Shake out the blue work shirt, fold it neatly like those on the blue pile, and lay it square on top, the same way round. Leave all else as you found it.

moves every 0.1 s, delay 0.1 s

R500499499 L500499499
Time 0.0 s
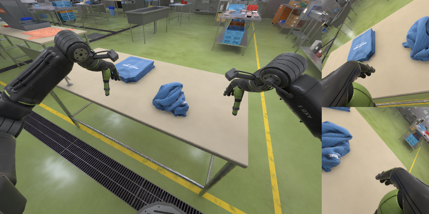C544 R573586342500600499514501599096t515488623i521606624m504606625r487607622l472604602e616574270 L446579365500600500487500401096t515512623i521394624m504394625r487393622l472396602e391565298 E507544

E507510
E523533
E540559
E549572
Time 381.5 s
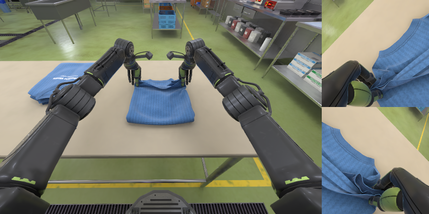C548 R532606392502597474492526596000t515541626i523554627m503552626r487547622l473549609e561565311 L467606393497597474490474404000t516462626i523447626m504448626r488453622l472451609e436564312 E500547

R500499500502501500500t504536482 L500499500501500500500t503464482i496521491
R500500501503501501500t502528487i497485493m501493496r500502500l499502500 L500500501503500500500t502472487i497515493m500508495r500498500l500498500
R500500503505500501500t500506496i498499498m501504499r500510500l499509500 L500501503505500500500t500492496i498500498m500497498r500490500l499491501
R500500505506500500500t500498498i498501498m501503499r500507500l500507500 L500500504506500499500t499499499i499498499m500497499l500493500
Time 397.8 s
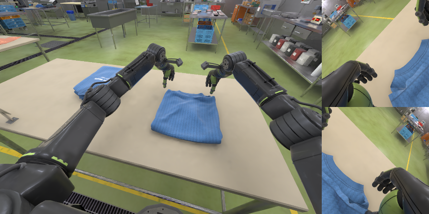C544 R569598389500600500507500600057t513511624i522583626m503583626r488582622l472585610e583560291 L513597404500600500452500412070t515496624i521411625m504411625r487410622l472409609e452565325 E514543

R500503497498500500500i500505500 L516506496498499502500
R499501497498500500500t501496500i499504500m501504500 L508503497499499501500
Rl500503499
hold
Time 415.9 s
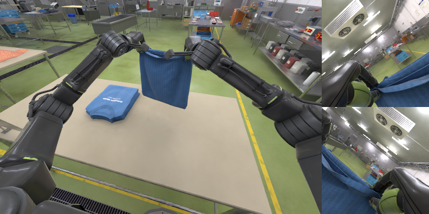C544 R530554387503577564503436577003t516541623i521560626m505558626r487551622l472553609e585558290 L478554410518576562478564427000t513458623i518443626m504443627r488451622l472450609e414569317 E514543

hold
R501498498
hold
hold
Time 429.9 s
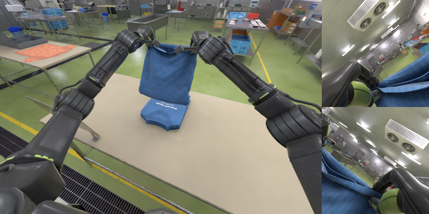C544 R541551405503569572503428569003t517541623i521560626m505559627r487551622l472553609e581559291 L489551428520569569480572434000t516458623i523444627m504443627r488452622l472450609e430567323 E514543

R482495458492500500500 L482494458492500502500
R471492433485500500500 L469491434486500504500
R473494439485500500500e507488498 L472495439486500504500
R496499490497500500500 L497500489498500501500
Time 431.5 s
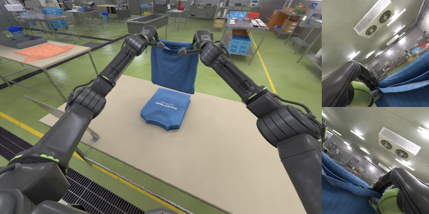C544 R544551412504561579503421561003t517541623i521560626m505559627r487551622l472553609e576561293 L493551436522562575483579441000t516458623i523444627m504443627r488452622l472450609e440567324 E514543

R502499498
hold
hold
hold
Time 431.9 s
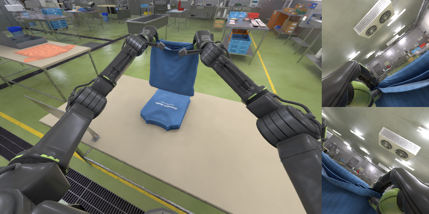C544 R545551413504561579503421561003t517541623i521560626m505559627r487551622l472553609e576561293 L493551436522562576483579441000t516458623i523444627m504443627r488452622l472450609e441567324 E514543

hold
hold
hold
hold
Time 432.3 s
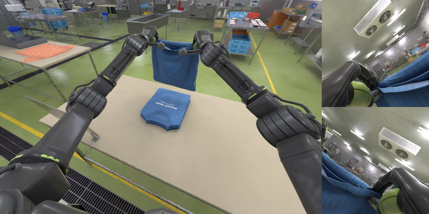C544 R545551413504561579503421561003t517541623i521560626m505559627r487551622l472553609e576561293 L493551436522562575483579441000t516458623i523444627m504443627r488452622l472450609e441567324 E514543

hold
hold
hold
hold
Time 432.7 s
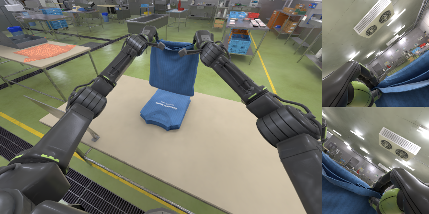C544 R545551413504561579503421561003t517541623i521560626m505559627r487551622l472553609e576561293 L493551436522562575483579441000t516458623i523444627m504443627r488452622l472450609e441567324 E514543

hold
hold
hold
hold
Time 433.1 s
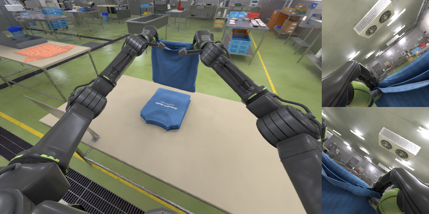C544 R545551413504561579503421561003t517541623i521560626m505559627r487551622l472553609e576561293 L493551436522562575483579441000t516458623i523444627m504443627r488452622l472450609e441567324 E514543

hold
hold
hold
hold
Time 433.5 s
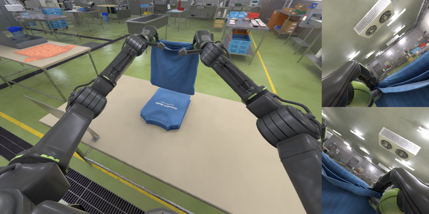C544 R545551413504561579503421561003t517541623i521560626m505559627r487551622l472553609e576561293 L493551436522562575483579441000t516458623i523444627m504443627r488452622l472450609e441567324 E514543

hold
hold
hold
hold
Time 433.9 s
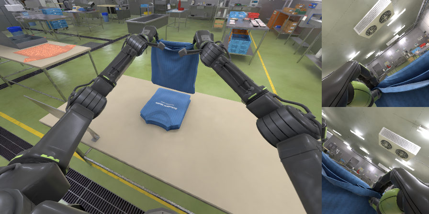C544 R545551413504561579503421561003t517541623i521560626m505559627r487551622l472553609e576561293 L493551436522562575483579441000t516458623i523444627m504443627r488452622l472450609e441567324 E514543

hold
hold
hold
hold
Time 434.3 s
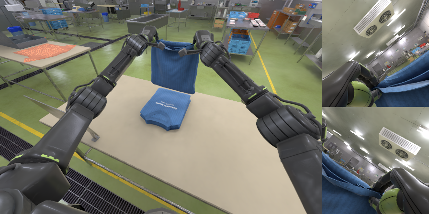C544 R545551413504561579503421561003t517541623i521560626m505559627r487551622l472553609e576561293 L493551436522562575483579441000t516458623i523444627m504443627r488452622l472450609e441567324 E514543

hold
hold
hold
hold
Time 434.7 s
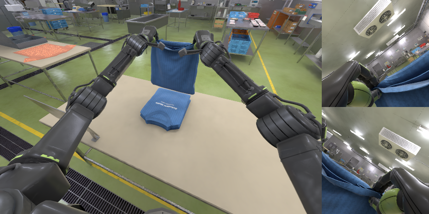C544 R545551413504561579503421561003t517541623i521560626m505559627r487551622l472553609e576561293 L493551436522562575483579441000t516458623i523444627m504443627r488452622l472450609e441567324 E514543

hold
hold
hold
hold
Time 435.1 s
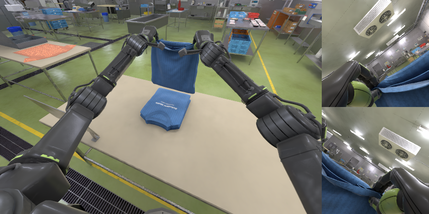C544 R545551413504561579503421561003t517541623i521560626m505559627r487551622l472553609e576561293 L493551436522562575483579441000t516458623i523444627m504443627r488452622l472450609e441567324 E514543

R491497476494500501500 L491497476494500502500
R480497454487500501500e519495494 L481496454488500503500
R474496441484500500500e517490495 L474495441485500504500
R469496430481500500500e512486496 L469496430482501505500e451494486
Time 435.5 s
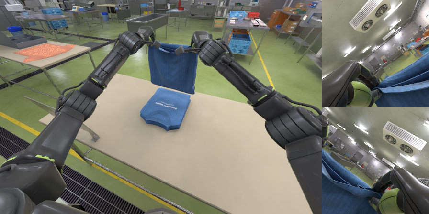C544 R538551400503570571504429570003t517541623i521560626m505558627r487551622l472553609e580561291 L487551423520571568481571432000t516458623i523444627m504443627r488452622l472450609e431569322 E514543

R475499441483500500500 L475498441485501505500
R502499499499500500500 L501499499499500501500
R527502554513500500500 L527501553512500497500
R535506567516500500500 L535504566515501496500
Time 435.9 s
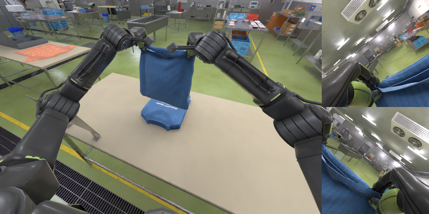C543 R534550391503576564504436576003t517541623i521560626m505558626r487551622l472553609e586558292 L483550414518577562479564426000t516458623i523444627m504443627r488453622l472450609e421568321 E514543

R529503556515500500500e482504506 L529502556515500496500
R520499541514500499500e480500506 L520498541514500496500
R507496514508500499500e487501505 L507495513508500498500
R495497487500500500500e503501499 L494495487500500500500
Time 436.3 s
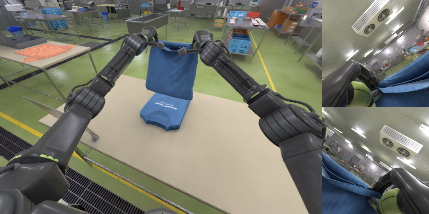C544 R544552412504563578503422563003t517541623i521560626m505559627r487551622l472553609e576560292 L493552435522563574482578439000t515458623i523444627m504443627r488453622l472450609e438567323 E514543

R485495463492500501500e514498496 L483495463492500502500
R478496447486500501500 L477496447486500504500
R472498436482500500500 L473498436483500505500e455497488
R468498426479500500500 L469497426481500505500e451490484
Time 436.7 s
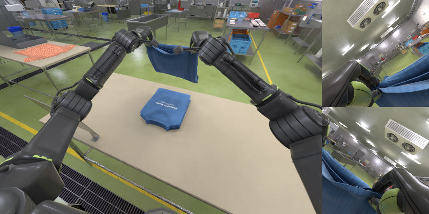C544 R537551395503573568504432573003t517541623i521560626m505558627r487551622l472553609e583559291 L485550419519573565479568430000t515458623i523444627m504443627r488453622l472450609e428569322 E514543

R479499450486500500500 L479499450487500504500e471491490
R507501514503500500500 L507501513502500500500
R531505565515500500500 L531504565514501496500
R538512574517500500500e487514504 L538511574517501496500
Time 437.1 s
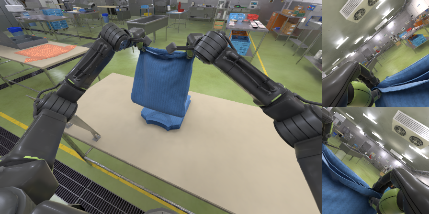C543 R533551389503578563504437577003t517541623i521560626m505558627r487551622l472553609e586558292 L482551412518578560478563425000t515458623i523444627m504443627r488453622l472450609e419568321 E514543

R531515561516500500500e483511505 L530514560516500496500
R523513547516500499500 L522512546515499496500
R514510530512500499500 L514510529511500497500
R508516516 L510515516506500499500
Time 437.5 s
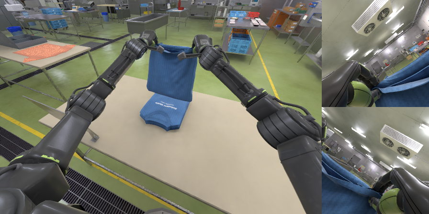C544 R545557413503562578503422562003t517541623i521560626m505559627r487551622l472553609e577562292 L493557437522563575482578440000t515457623i523444627m504443627r488453622l472450609e438569323 E514543

R503556505499500500500 L504555505499500500500
R499601496493500500500e488547493 L500601495493500502500
R493604480490500501500e500551486 L491604480491499503500
R485577464491500501500 L485578464492500502500
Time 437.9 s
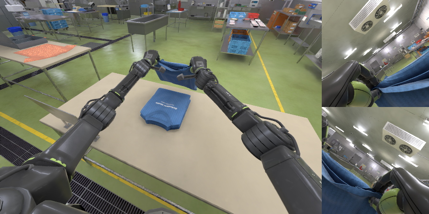C544 R545587415503566575503425566003t517541623i521560626m505559627r487551622l472553609e571575292 L494587438521567572481575436000t515457623i523444627m504443627r488453622l472450609e446579322 E514543

R482562455492500500500 L480561455493500502500
R481559453494500500500 L480558453493500502500e469539470
R481558455496500500500e502538475 L482558455e475537466
R485548465e499530479 L486549464
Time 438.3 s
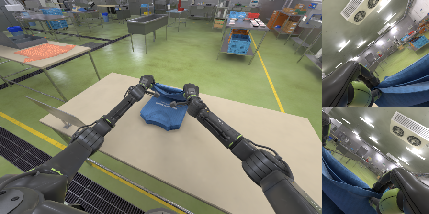C544 R537616396503573568504432573003t517541623i521560626m505558627r487551622l472553609e576595282 L486616420519574565479568429000t515457623i523444627m504443627r488453622l472450609e432601309 E514543

R493525482 L493526482
R500507495
L501498499
hold
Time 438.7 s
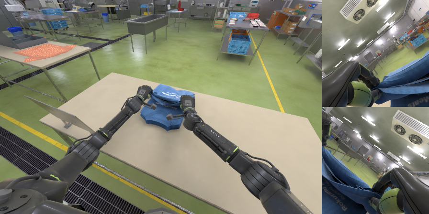C544 R534626390503574567504433574003t517541623i521560626m505558627r487551622l472553609e576604276 L483626413519574564479567429000t515457623i523444627m504443627r488453622l472450609e428610301 E514543

L500498498
hold
hold
R500498498 L500497498
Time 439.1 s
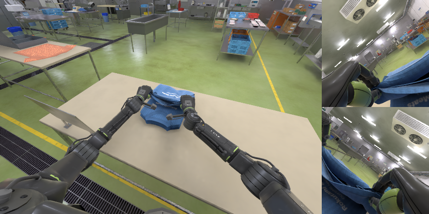C544 R534626390503574567503433574003t517541623i521560626m505558627r487551622l472553609e576604276 L483626413519574564479567429000t515457623i523444627m504443627r488453622l472450609e428610301 E514543

R499497497 L499496497
R499497497 L499497497
hold
R500498498
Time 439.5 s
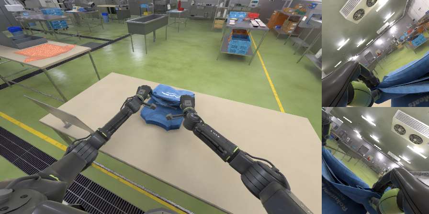C544 R534626389503574567503433574003t517541623i521560626m505558627r487551622l472553609e576604276 L482625413519574564479567429000t515457623i523444627m504443627r488453622l472450609e427609300 E514543

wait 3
L500498498
R500500496 L499500496
R499502493 L498502493
R497505490501500500500 L497505490
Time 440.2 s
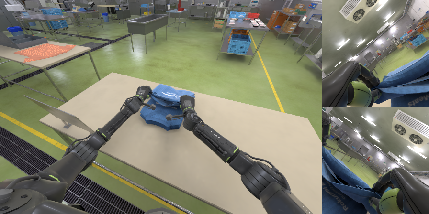C544 R533626388503574567503433574003t517541623i521560626m505558627r487551622l472553609e576604275 L482626412519574564479567429000t515457623i523444627m504443627r488453622l472450609e427610300 E514543

R496506488 L496506488501500500500
R496507487501500500500 L495507487
R496506487 L496506487501500499500
R496508487501500500500 L495507488
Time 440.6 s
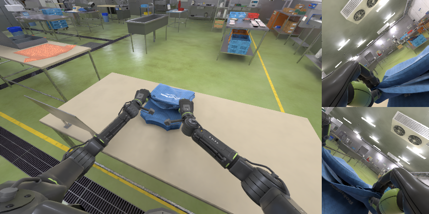C544 R531629384503573568503432573003t517541623i521560626m505558627r487551622l472553609e576607272 L480629407519574565479568430000t515457623i523444627m504443627r488453622l472450609e425613295 E514543

R495507488502500501500 L495507488502500500500
R495508487502500501500 L495508487
R496507487502500500500 L497507487502500500500
R497506490502500500500 L497505490
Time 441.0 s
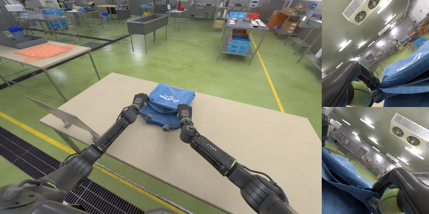C544 R529633379503572570504430572003t517541623i521560626m505558627r487551622l472553609e576611268 L478633402520572567479570431000t515457623i523444627m504443627r488453622l472450609e423617290 E514543

R498504493 L498503493501500499500
R499501496 L499501496
hold
hold
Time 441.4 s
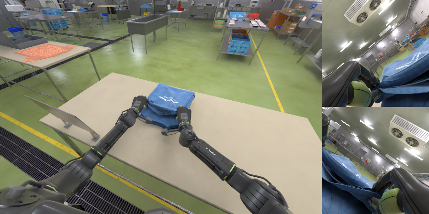C543 R528635377503571571504429571003t517541623i521560626m505558627r487551622l472553609e575614266 L477634400521571568480571432000t515457623i523444627m504443627r488453622l472450609e423619286 E514543

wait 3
R500500496 L499500497
R499502495e501499499 L498502495
R498505493 L497505493
R497506491 L497506491
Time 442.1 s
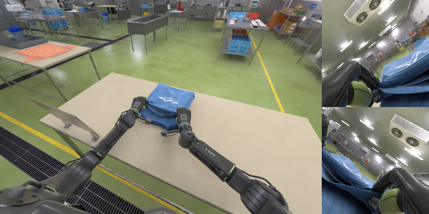C543 R527636376503571571504429571003t517541623i521560626m505558627r487551622l472553609e575614266 L476636399520571568480571432000t515457623i523444627m504443627r488453622l472450609e423620285 E514543

R496507490 L497506490
R497505491 L497506491
R497505492 L498505493
R498504494 L498504494
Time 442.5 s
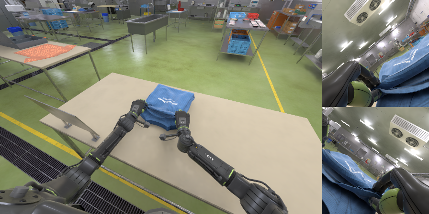C543 R526639372503571571504429571003t517541623i521560626m505558627r487551622l472553609e575616264 L474639396521571568480571432000t515458623i523444627m504443627r488453622l472450609e423622281 E514543

L499502496
R500500498
hold
hold
R501498501 L501499500
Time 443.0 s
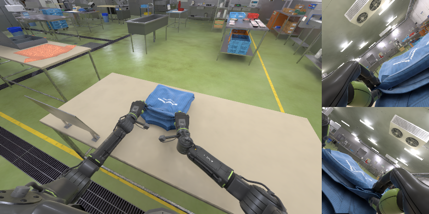C543 R525640372503571571504429571003t517541623i521561626m505558626r487550621l472553609e574617263 L474639395521570568480571432000t515458623i523444627m504443627r488453622l472450609e423623280 E514543

R501497503t501519492i500485494m500491496r500503500l500503501 L502498502t502479490i497515493m500508495r500497500l500497500
R500495503t499503499i500495498m499499498r500508500l499507501 L502497503t501498498i498501498m500500498r500490500l500493500
R500494503t498492501i500501499m499503499r501507499l500508500 L502495503t500507501i498498499m500498499l500490500
R500494502t498483501i499509499m500511499r500516500l501515500 L501494502t500519501i499488499m501488499r500483501l500486500
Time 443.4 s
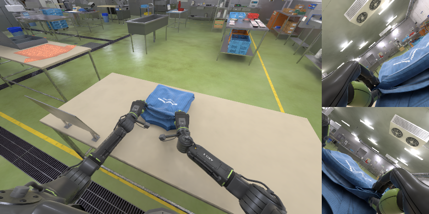C543 R525639373503571571504429571005t517540623i521561626m504559626r487553621l472556610e574616264 L474639396520571568480571432000t515458623i522443626m503442626r488449622l472447609e423622281 E514543

R500494500t499489501i500504499m500506499r500507500l500506500 L500494500t500512501i499494499m501494499r500492500l500493500
R499494494t499482500i500512500m500512500r500514501l500512500 L497494495t500519500i500485499m501486499r500489499l500488501
R499495488t500494500i500504500m500504500r500506500l500506499 L495494490t500505500i500496500m500496500l500492500
R498496483t500492500i500509500m500509500r500511500l501511499 L493495485t500509500i500490500m500491500r500490500l500488500
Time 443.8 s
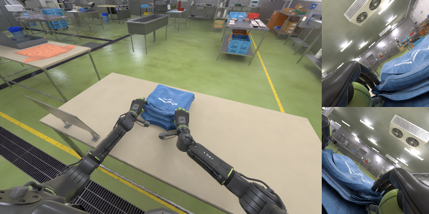C543 R525637373503571571504429571028t515525624i521568625m504568625r487566621l472568610e574616264 L474637396520571567480570432026t515474624i521433625m504433625r488435622l472435609e422621281 E514543

R497496481t501498500i500504500m500504500r500505500e507502494 L492494484t500503500i500495500r500492500l500492499
R496496481498500500500t500497500i500505500m500505500r500505500l500506500 L492495483499500501500t500504500i500495500m500495500r500493500l500493500
R496495483497500500500t500498500m500503500r500503500 L493495484497500501500t500503500i500497500m500497500r500495500l500496500
R497495485497500500500 L494495486497500501500
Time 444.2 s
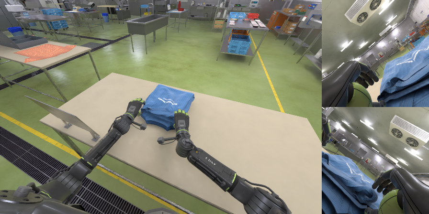C543 R523636366503572570504430571043t515518624i521576625m504576625r487576622l473579609e577617261 L470635390520571567479570432043t515482624i521424625m504424625r488424621l472422609e416621277 E514543

R498494488497500500500l500501500 L495494489497500501500
R499491492497500500500 L498491493497500501500e485489505
R499489496496500500500 L499489496496500501500
R499487497496500500500 L500486497496500501500
